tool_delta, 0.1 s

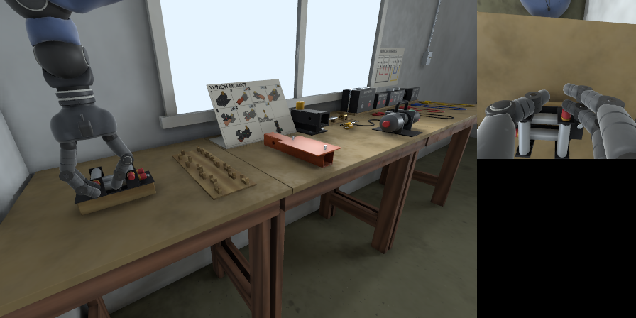R -318 221 436, 1 100 -1, -85 0 -53, 21, tips 0 -23 176, 15 21 178, -15 21 178. Camera 311, -2 37 93, 100 5 0

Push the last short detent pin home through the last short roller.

R500499498500499501501t500499500m500500500
